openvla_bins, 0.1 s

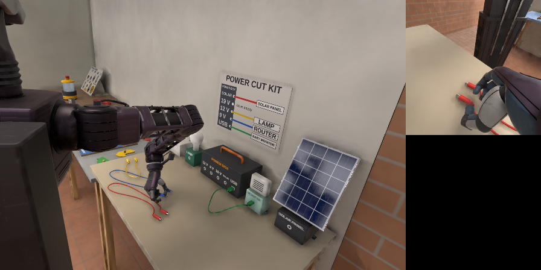R -157 253 916, 45 86 23, -47 44 -76, 12, tips 14 22 91, 15 56 92, 5 37 62, -8 34 56, -18 33 50. Base. Camera 639, 8 -92 -37

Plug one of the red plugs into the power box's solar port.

123 129 129 124 132 131 38 128 128 128 128 128 128 128 128 128 128 128 128 128 128 128 128 128 128
